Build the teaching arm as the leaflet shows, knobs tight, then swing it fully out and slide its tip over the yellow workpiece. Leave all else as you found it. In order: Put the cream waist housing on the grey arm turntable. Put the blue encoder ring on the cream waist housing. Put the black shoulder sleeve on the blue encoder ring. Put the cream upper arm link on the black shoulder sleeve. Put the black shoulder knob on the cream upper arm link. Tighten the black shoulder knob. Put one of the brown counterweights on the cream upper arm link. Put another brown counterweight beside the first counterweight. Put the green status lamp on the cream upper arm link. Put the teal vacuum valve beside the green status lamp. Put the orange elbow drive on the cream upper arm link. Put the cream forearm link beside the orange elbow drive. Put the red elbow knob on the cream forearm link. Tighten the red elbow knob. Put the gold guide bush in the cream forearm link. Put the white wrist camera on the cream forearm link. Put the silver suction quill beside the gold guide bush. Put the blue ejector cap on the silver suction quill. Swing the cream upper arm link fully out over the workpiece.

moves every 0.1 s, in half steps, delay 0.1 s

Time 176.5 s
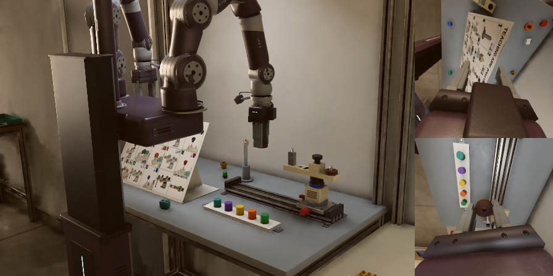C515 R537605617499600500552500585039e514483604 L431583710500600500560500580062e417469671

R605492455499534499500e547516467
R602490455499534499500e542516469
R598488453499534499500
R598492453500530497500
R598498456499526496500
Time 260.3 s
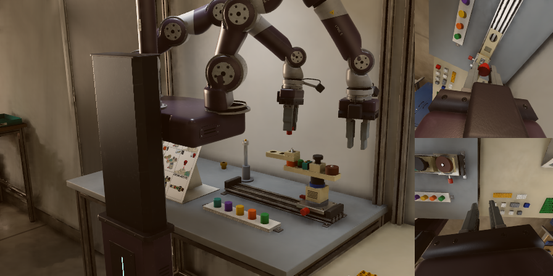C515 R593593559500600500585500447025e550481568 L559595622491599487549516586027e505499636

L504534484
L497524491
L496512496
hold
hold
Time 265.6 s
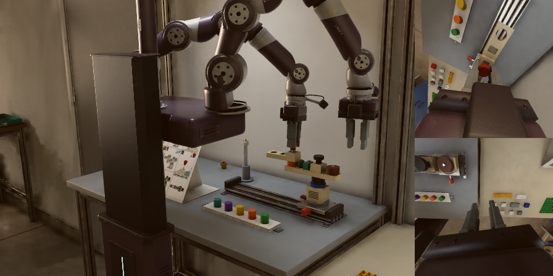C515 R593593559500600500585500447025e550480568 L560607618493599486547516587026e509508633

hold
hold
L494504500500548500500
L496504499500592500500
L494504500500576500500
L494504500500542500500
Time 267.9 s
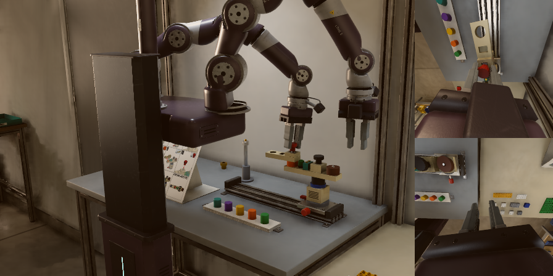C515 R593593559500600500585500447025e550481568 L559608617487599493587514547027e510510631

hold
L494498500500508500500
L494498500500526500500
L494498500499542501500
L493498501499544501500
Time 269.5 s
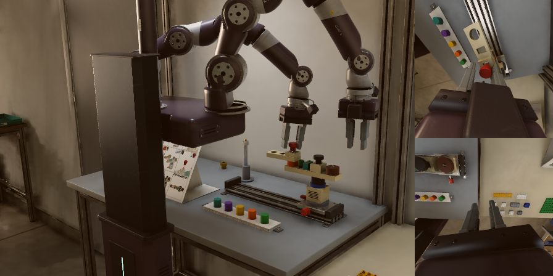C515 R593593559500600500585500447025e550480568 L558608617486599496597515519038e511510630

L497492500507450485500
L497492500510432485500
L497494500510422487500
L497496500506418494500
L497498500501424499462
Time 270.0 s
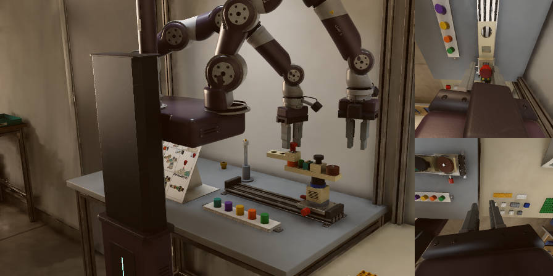C515 R593593559500600500585500447025e550481568 L558607617498600499577502564038e507504629

L497498500500454500500
hold
L496498501
hold
hold
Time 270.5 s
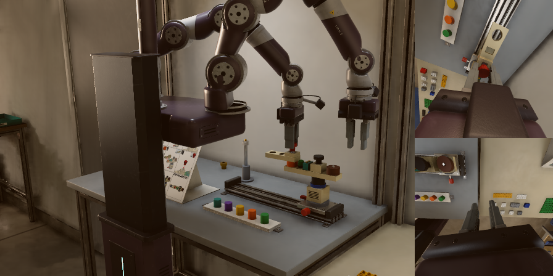C515 R593593559500600500585500447025e550481568 L559607617499600499549501587026e507504629

hold
L496498501500508500500
L496498501500548500500
L497498500500592500500
L497498500500612500500
L497498500500614500500
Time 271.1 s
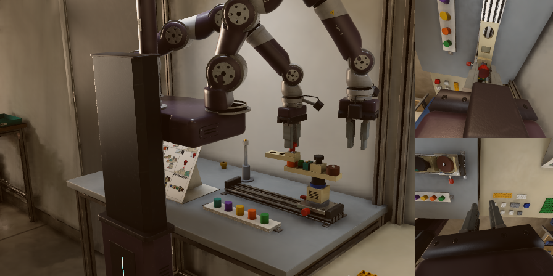C515 R593593559500600500585500447025e550480568 L559607618499600500577501564026e507504629

L497498497500614500500
L497498497500614500500
L499498499499614501500
L499496499499616501500
L497496497499616501500
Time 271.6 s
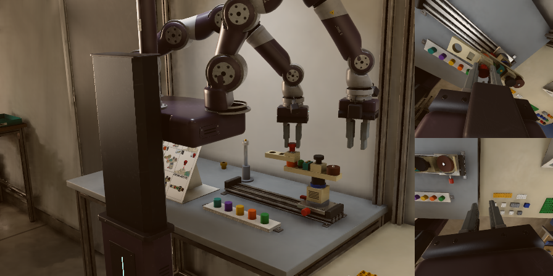C515 R593593559500600500585500447025e550480568 L559607618500600501592501461026e507505628

L497496497499614501500
L496496496499614501500
L496496496500614500500
L494496494500614500500
L493496496499614501500
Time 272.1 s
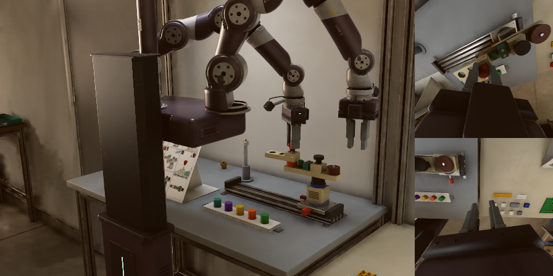C515 R593593559500600500585500447025e550480568 L560607617500600501506501400026e507505628

L493496496499614501500
L493498499500614500500
L492498500499614501500
L492498500500614503500
L493496501501614501500
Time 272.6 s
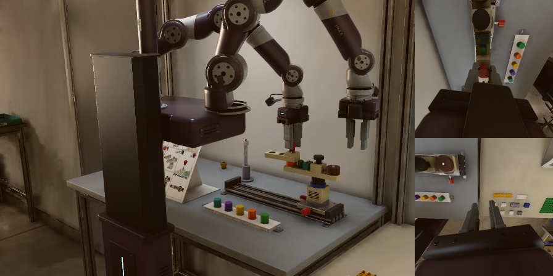C515 R593593559500600500585500447025e550480568 L559607616501600500414501450026e507505628

L493496501500614500500
L494498503500614500500
L494498503501614501500
L494496503501614501500
L493498501500614500500
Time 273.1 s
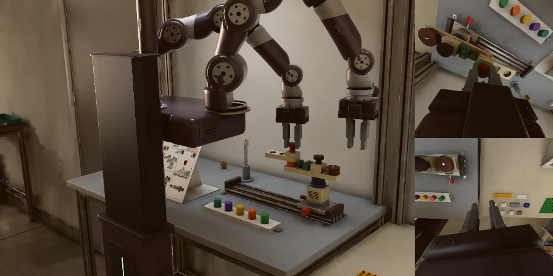C515 R593593559500600500585500447025e550480568 L559607616500600500416501554026e507504628

L494498503500614500500
L494496503501606501500
L494496503501566501500
hold
L494496500500504500500
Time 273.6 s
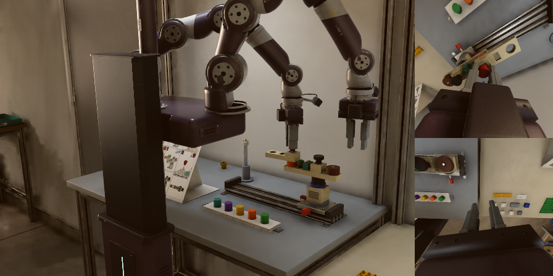C515 R593593559500600500585500447025e550481568 L558607617500600500494500600026e507504628

hold
hold
L494496500500498500515
L494496500500498500508
L497498500500492500500
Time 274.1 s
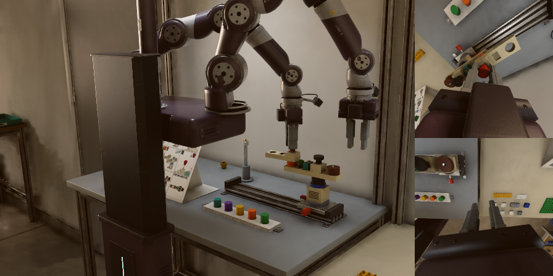C515 R593593559500600500585500447025e550480568 L558607617500600499496501600041e506504628

L497498500501454501500
L500498500500414500500
L500498500500396500500
L497498500500392500500
L496498501500392500500
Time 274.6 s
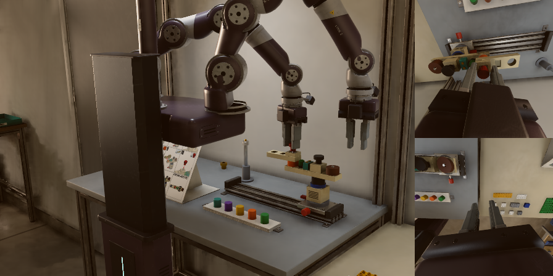C515 R593593559500600500585500447025e550481568 L558607617500600499444500583034e507504628

L496498501500392500500
L497498500500392500500
L496498501501394501500
L494498503501394501500
L496500501501392501500
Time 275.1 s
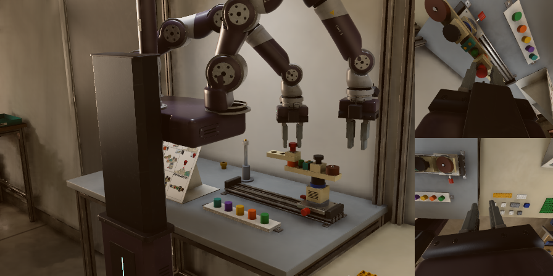C515 R593593558500600500585500447025e550480568 L559607617500600499400500494034e506504628

L494500500500392500500
L494500500500392500500
L494500500501392501500
L496500501501392501500
L497498500500394500500
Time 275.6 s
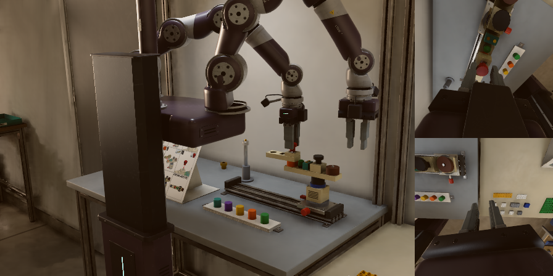C515 R593593559500600500585500447025e550481568 L559607617500600500455500411034e506505628

L496498499500394500500
L496498499500392500500
L497498500501392499500
L499498501501392499500
L499498501500392500500
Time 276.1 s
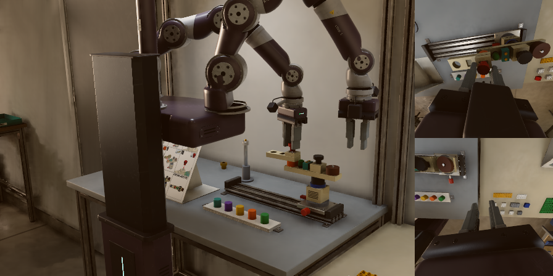C515 R593593559500600500585500447025e550481568 L559607617499600501554501416034e507505628

L497498500499394499500
L499498499501394499500
L499498499501392499500
L497498500500400500466
L497498500500440500500
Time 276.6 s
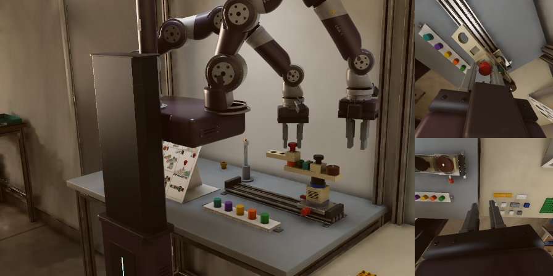C515 R593593559500600500585500447025e550481568 L559607617499600501600501503034e507506628

L494498500500480500500
hold
L494498500500508500500
Re501504499 L494498500500546500500e506496497
L496498501500588500500
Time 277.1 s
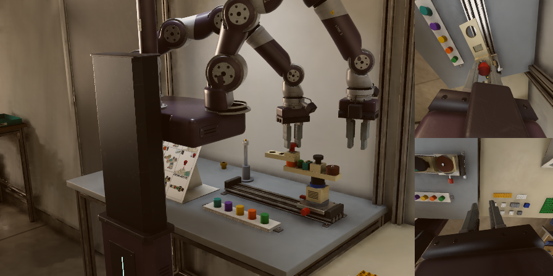C515 R593593559500600500585500447025e550481568 L559607617499600500596501528026e507505628

L496498501500606500500
L497498500500608500500
L497498500499606501500
L497498500499606501500
L497498500499608501500
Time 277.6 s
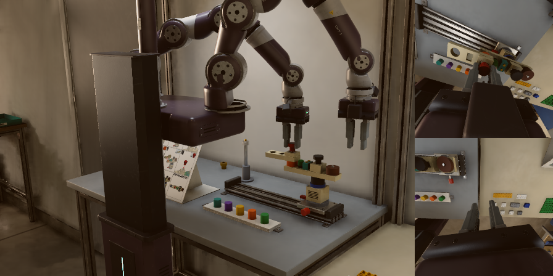C515 R593593559500600500585500447025e550481568 L559607617499600501579501439026e507505628

L496498499500608500500
L496498499500608500500
L496498499499608501500
L496498499499608501500
L496498499499608501500
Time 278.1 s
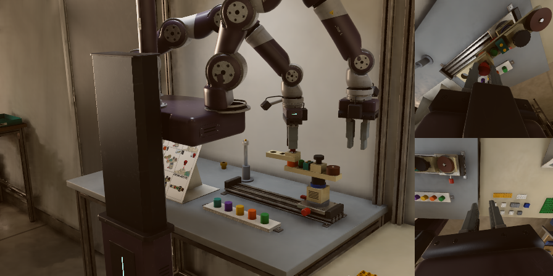C515 R593593559500600500585500447025e550481568 L559607617500600501487501401026e507504628

L496498499499606501500
L494498497499606501500
L494498497499608501500
L496498499499608501500
L496498499499608501500
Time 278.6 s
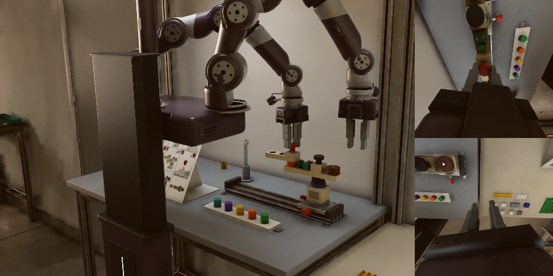C515 R593593559500600500585500447025e550481568 L559607617501600500408501461026e507504628

L494498497499608501500
L494498497499606501500
L494498497499606501500
L493498499500608500500
L493498499500608500500
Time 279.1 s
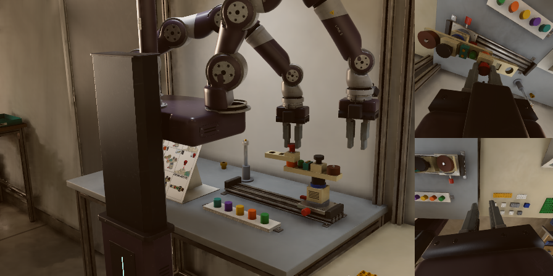C515 R593593559500600500585500447025e550481568 L559607617500600500419501559026e507505628

L492498500500608503500
L493498501500600503500
L493498501501560501500
L493498501501520501500
hold
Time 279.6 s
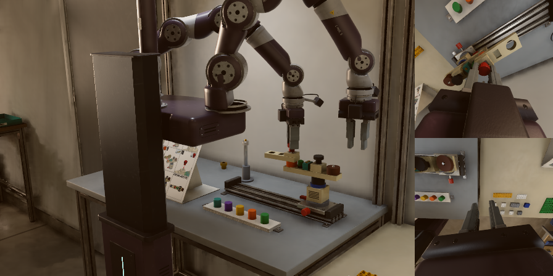C515 R593593559500600500585500447025e550481568 L559607617500600499495501600026e507505628

hold
L493498501501500501514
L493498501501500501508
L493498501500498500500
hold
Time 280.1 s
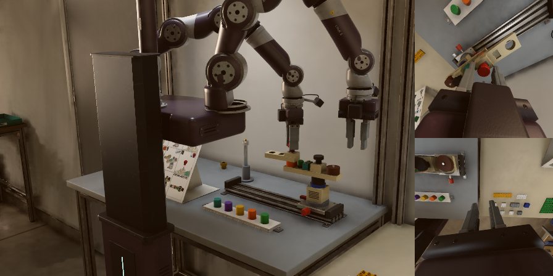C515 R593593559500600500585500447025e550481568 L559607617499600500497500600036e507505628

L497498500500492500500
L500498500500454500500
L500498500500414500500
L497498500500396500500
L496498501500392500500
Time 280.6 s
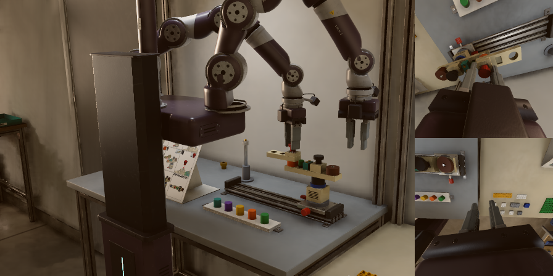C515 R593593559500600500585500447025e550481568 L559607617500600499463501593034e507505628

L497498500500392500500
L497498500500392500500
L497498500501392501500
L497498500501394501500
L497498500500394500500
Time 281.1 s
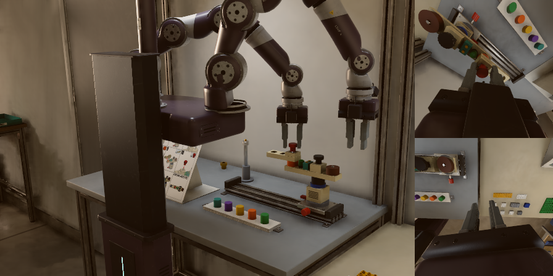C515 R593593559500600500585500447025e550481568 L559607617500600500401500514034e507505628

L496498501501392499500
L496498501500392500500
L494498500500392500500
L493498501500392500500
L494498500500394500500
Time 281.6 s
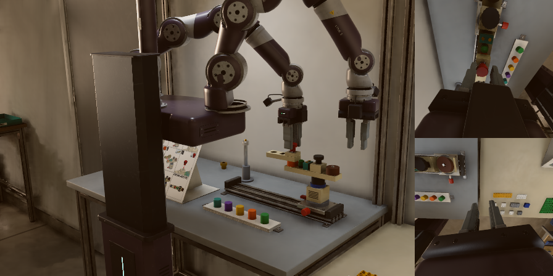C515 R593593559500600500585500447025e550481568 L559607617500600500437500422034e507505628

L496498499500394500500
L497498500500392500500
L497498500500392500500
L497498500500392500500
L497498500500392500500
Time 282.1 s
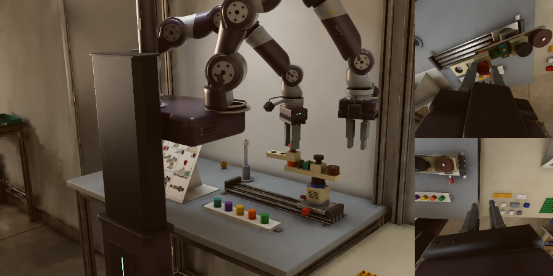C515 R593593559500600500585500447025e550481568 L559607617500600501535501406034e507505628

L499498501500394500500
L499498501500394500500
L499498501501392499500
L497498500501392499500
L497498500500400500466
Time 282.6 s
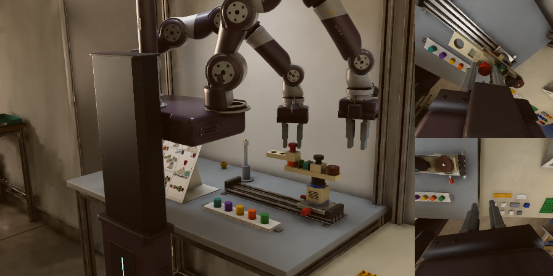C515 R593593559500600500585500447025e550481568 L559607617499600501598501483034e507505628

L497498500500440500500
L494498500500480500500
hold
L494498500500508500500
L494498500500548500500
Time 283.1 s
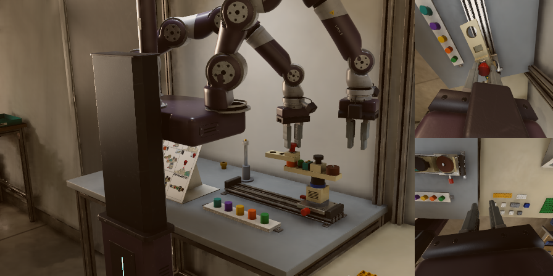C515 R593593559500600500585500447025e550481568 L559607617499600500595501530026e507505628

L494500500500588500500
L494500500500604500500
L496498499500606500500
L496498499500608500500
L496498499499608501500
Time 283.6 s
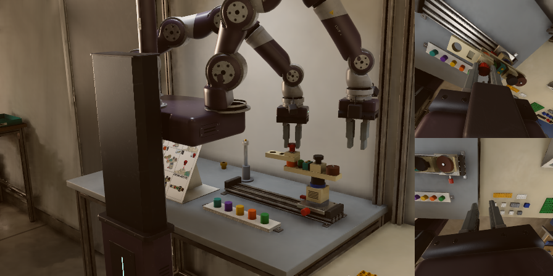C515 R593593559500600500585500447025e550481568 L559607617500600501590501456026e507505628

L496498499499608501500
L496500499499608501500
L496500499499606501500
L496500499499606501500
L496500499499608501500
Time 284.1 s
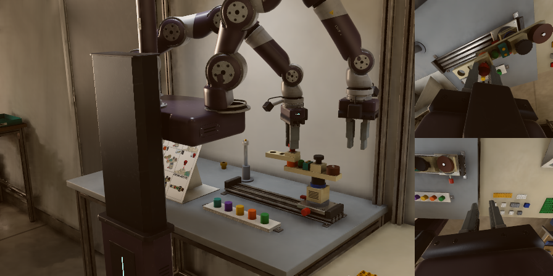C515 R593593559500600500585500447025e550481568 L559607617500600501508501400026e506505628

L496500499499608501500
L496500499499608501500
L496498499499608501500
L496500499499606501500
L496500499499606501500
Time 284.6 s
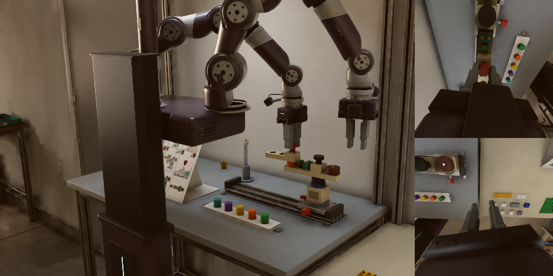C515 R593593559500600500585500447025e550481568 L559607617501600500418501443026e506505628

L496500499499608501500
L496500499499608501500
L494500497499608501500
L494500497500608503500
L493500499501606501500
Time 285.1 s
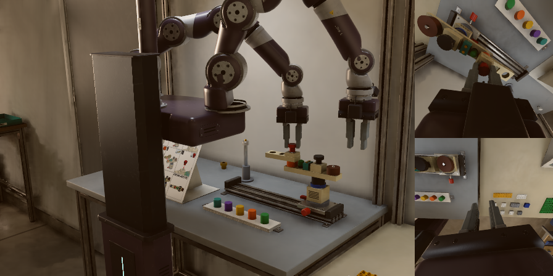C515 R593593559500600500585500447025e550481568 L559607617501600500409501542026e506505629

L493500499500606500500
L493500499500608503500
L493500501500600503500
L493500501500562500500
hold
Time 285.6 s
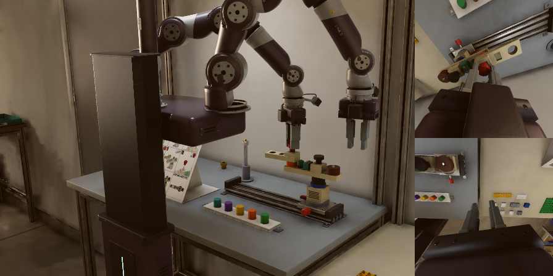C515 R593593559500600500585500447025e550481568 L559607617500600500487500599026e507506628

hold
hold
L493500501500500503514
L493500501500500503508
L493500501500498500500
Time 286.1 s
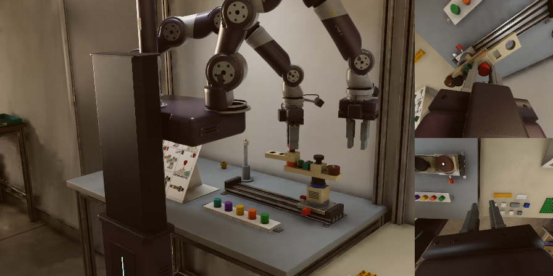C515 R593593559500600500585500447025e550481568 L559608617499600499497501600040e507506629

hold
L499496499500474500500
L499496499500430500500
L497498500500402500500
L497498500500394500500
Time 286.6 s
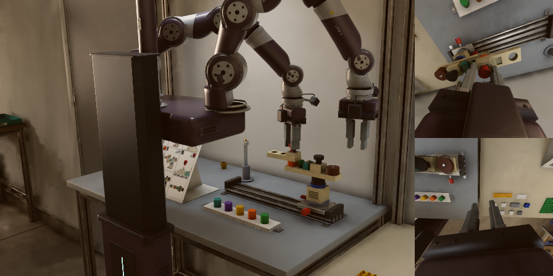C515 R593593559500600500585500447025e550481568 L559607617500600499462501593034e507506629

L497498500500392500500
L497498500501392501500
L497498500501394501500
L499498501501394499500
L499498501501392499500
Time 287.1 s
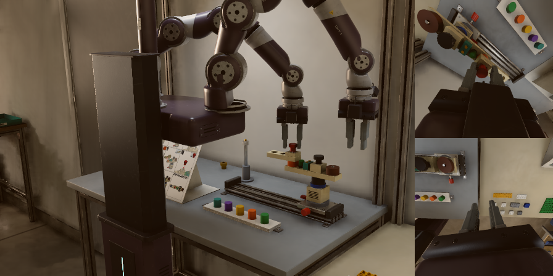C515 R593593559500600500585500447025e550481568 L559607617500600500401500515034e507506628

L497498500500392500500
L496498501500392500500
L494498500500392500500
L494498500500392500500
L496498501500394500500
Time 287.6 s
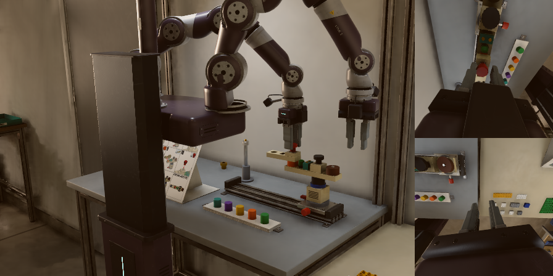C515 R593593559500600500585500447025e550481568 L559607617501600500437501422034e506505628

L496498501500394500500
L496498499500392500500
L496498499500392500500
L497498500500392500500
L497498500500392500500
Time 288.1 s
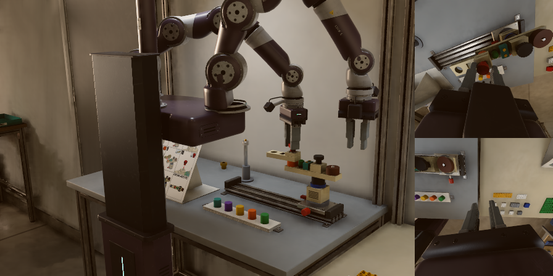C515 R593593559500600500585500447025e550481568 L559607617500600501535501406034e506506628

L497498500500394500500
L497498500500394500500
L497498500501392499500
L497500500501392499500
L497500500500392500500
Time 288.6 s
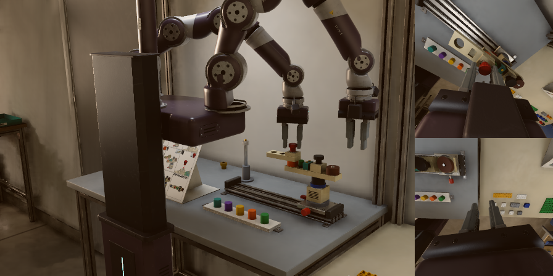C515 R593593559500600500585500447025e550481568 L559607617499600501598501483034e507506628

L496498501500418500466
L496498501500462500500
hold
hold
L494498500500526500500
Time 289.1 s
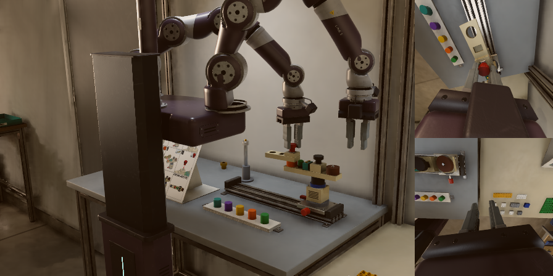C515 R593593559500600500585500447025e550481568 L559607617499600500595501530026e507506628

L494498500500570500500
L494498500500598500500
L494498500500606500500
L496498501500608500500
L496498501499608501500
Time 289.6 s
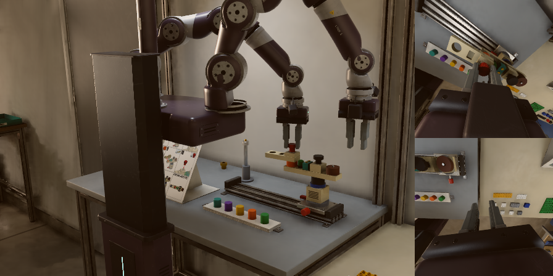C515 R593593559500600500585500447025e550481568 L559607617500600501590501456026e506506628

L496498501499608501500
L497498500499608501500
L497498500500608500500
L497498497500606500500
L497498497499606501500
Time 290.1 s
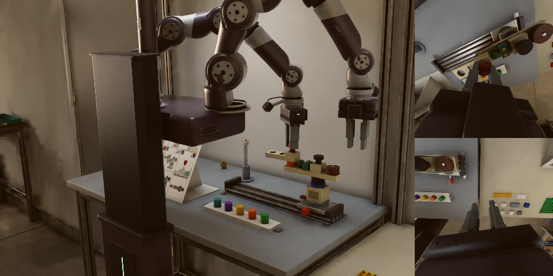C515 R593593559500600500585500447025e550481568 L559607617500600501508501400026e506506628

L497498497499608501500
L496498499499608501500
L496498499499608501500
L496500499499608501500
L496500499499608501500
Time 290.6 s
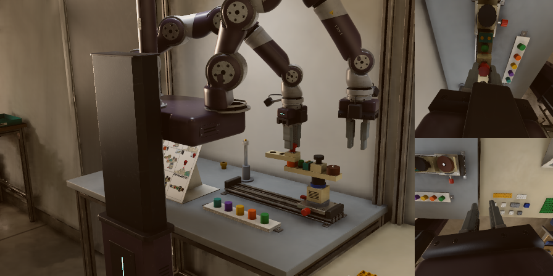C515 R593593559500600500585500447025e550481568 L559607617501600501418501443026e506506628

L494500497499606501500
L494498497499606501500
L494498497499608501500
L496500499500608503500
L494500500500608503500
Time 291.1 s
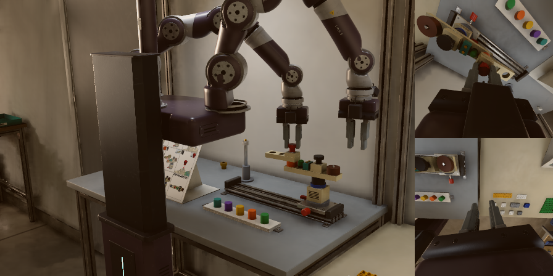C515 R593593559500600500585500447025e550481568 L559608617501600500409501542026e506506628

L493500499499608501500
L492500500499606501500
L492500500500606503500
L492500500501584501500
L492500500500540500500
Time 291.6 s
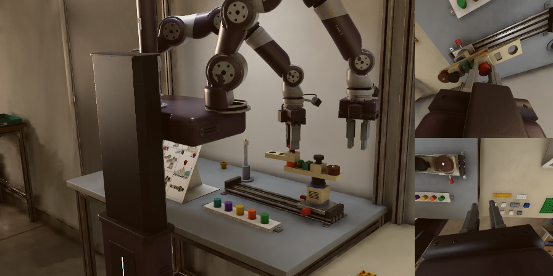C515 R593593559500600500585500447025e550481568 L559608617500600500487500599026e506506629

hold
hold
L493500501501498501515
L493500501501498501508
hold
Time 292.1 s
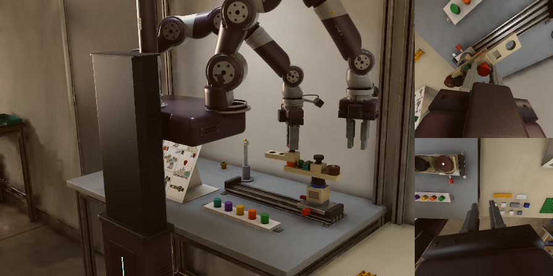C515 R593593559500600500585500447025e550481568 L559608617500600500496500600041e506506628

L497498500500500500500
L499498499500492500500
L499498499500454500500
L497498500500414500500
L497498500500396500500
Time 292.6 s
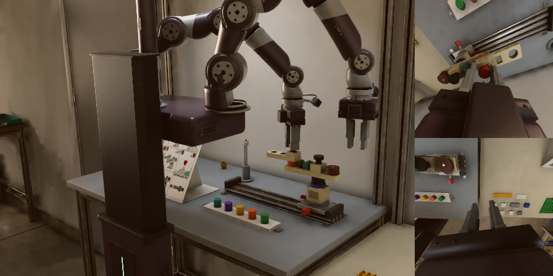C515 R593593559500600500585500447025e550481568 L559608617499600500472500596034e506506628

L497496500500392500500
L496498501501392499500
L496498501501392499500
L496500499500392500500
L496500499500392500500
